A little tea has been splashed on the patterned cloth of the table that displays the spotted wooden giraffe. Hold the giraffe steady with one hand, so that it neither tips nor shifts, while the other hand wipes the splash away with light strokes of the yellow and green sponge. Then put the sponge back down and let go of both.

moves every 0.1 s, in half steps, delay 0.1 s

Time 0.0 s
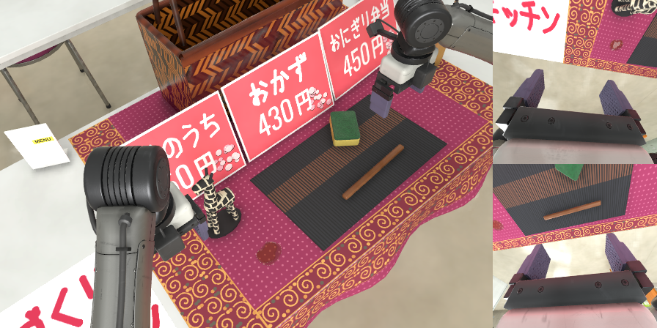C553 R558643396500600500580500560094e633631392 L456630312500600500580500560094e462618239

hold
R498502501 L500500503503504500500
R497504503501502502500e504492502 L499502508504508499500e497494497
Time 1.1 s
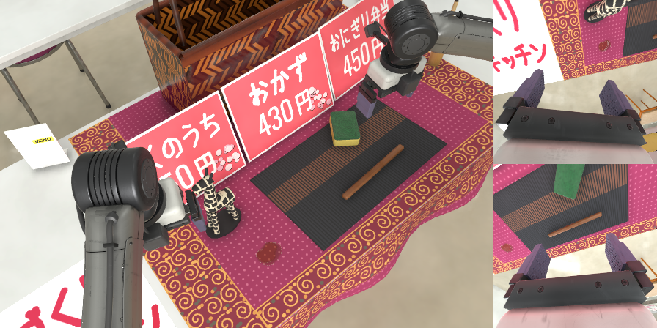C553 R554650402498599512590497544094e634624393 L454633324507598519597489521094e462617239

R486522517511518504500 L494508529519532497500
R486522517511518504500 L494508529519532497500
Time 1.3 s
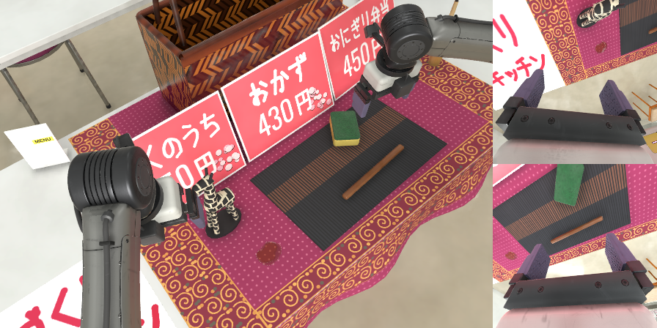C553 R552652404497599516592496538094e633624393 L453634327511596524599487509094e462618240

R486524517511516504500 L494508529517532498500
R486524517510516505500 L495508528516532497500
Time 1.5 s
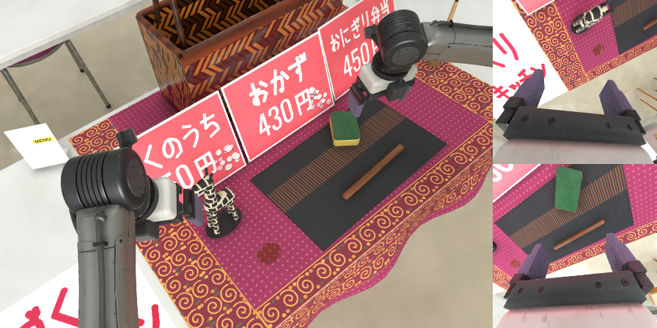C553 R551655406497598520594496533094e632625393 L453635330515595528599486496094e462620242

R488522516510516505500 L495506528516532497500
R489522518511516504500 L495506528517532498500
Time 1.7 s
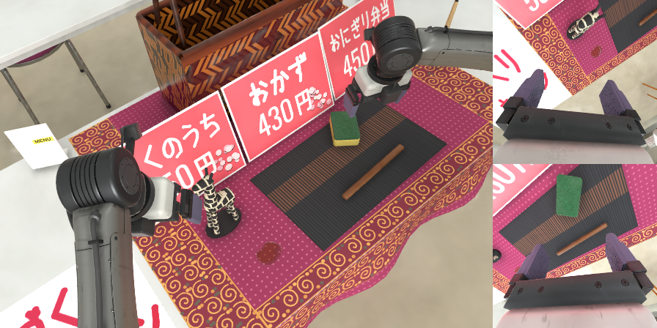C553 R549658408497597524597497525094e631626392 L452636333521592533597485481094e462621244

R486526517511516504500 L495506528517534498500
R484530519511514504500 L494508529517534498500
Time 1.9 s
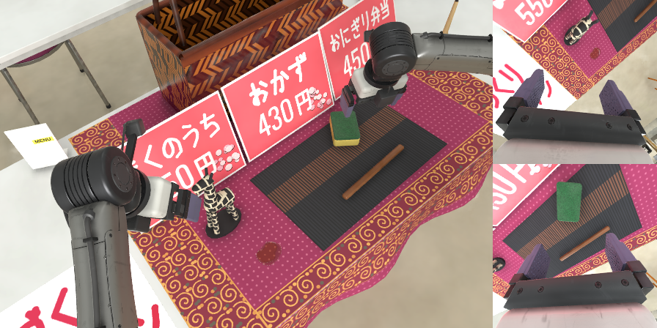C553 R548661410497596528598497519094e630628392 L451636336526590535594486468094e463622246

R484536522510514502500 L494508529516532497500
R483542523508514503500 L495506528516532497500
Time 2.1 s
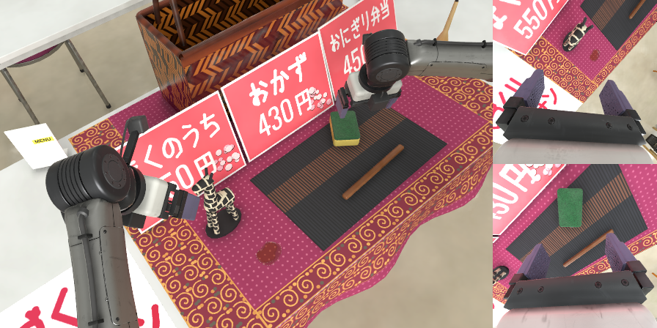C553 R546663412498595531599497516094e628629391 L451637339530588537590487459094e463623249

R481546524508514503500 L495506528517532498500
R481548524508512503500 L497508527517532498500
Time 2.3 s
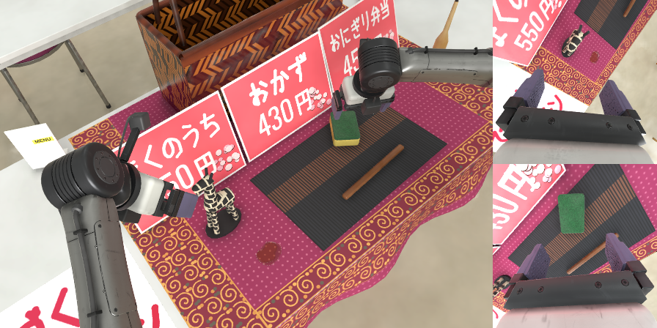C553 R544669415499594534600498509094e626632390 L450638342536585539583490445094e464624253

R484546522508512503500 L497508527517532498500e507498536
R484542519508512503500 L494506526516532497500
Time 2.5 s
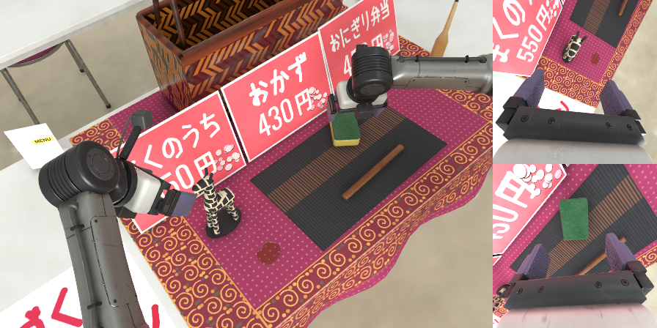C553 R543673417499593536600499506094e624634389 L450638344541583539577491437094e465625256

R488536516507510502500 L495504528516532497500
R491528511506506500500 L497506527517530498500
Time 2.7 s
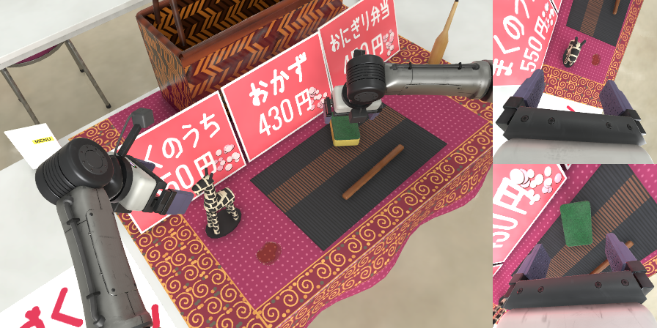C553 R541677419500592539600499502094e622636388 L449639347546580538569494428094e467624261

R495518507504504502500 L496506522514526498500
R497514505 L497506515510520499500
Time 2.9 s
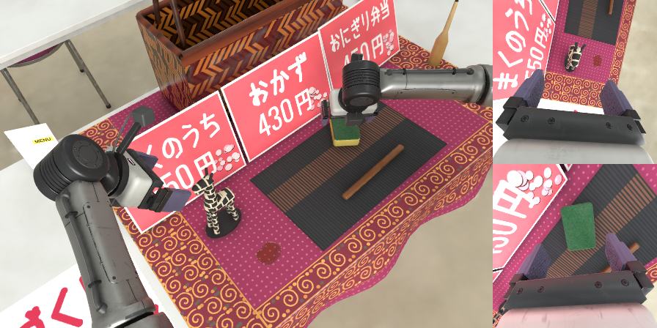C553 R541679420500592540600500500094e621637388 L449640350551577538562498421094e468624265

R497508503501502502500 L499502508506512500500
hold
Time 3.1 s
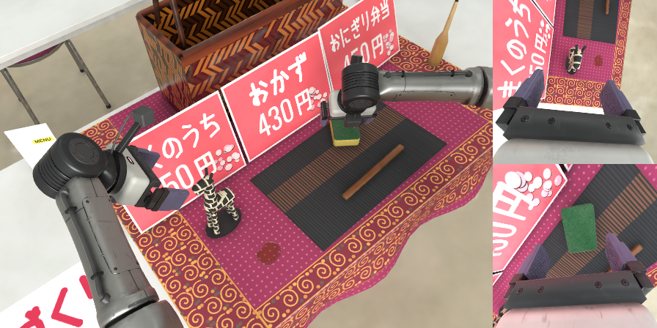C553 R540680420500591541600500499094e621637388 L449640351553576537557500418094e469623268

hold
R502500499
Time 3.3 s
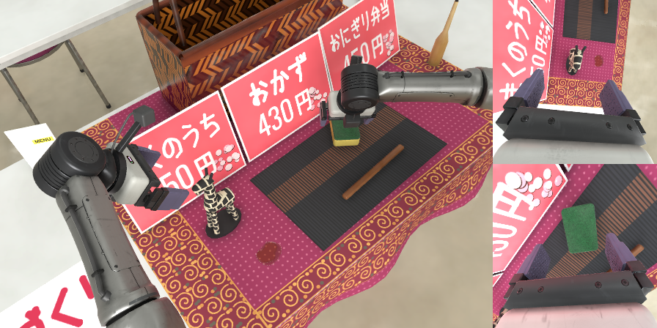C553 R540680420500591541600500499094e621637388 L449640351553577537557500418094e469623268

L500500500500500500474
R501504502 L505504503
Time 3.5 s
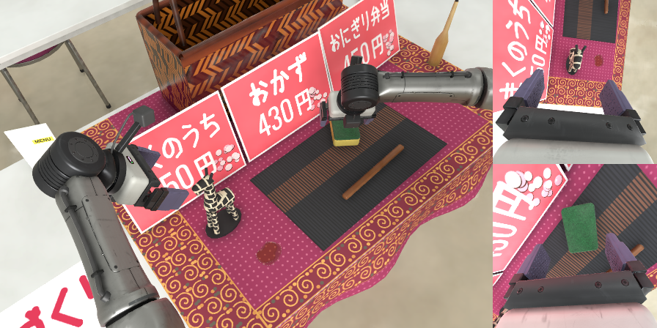C553 R540680420500591541600500499094e621637388 L449640351552577537557500418094e469623268

R503508503 L511508506500498500500
R507516508 L523518512
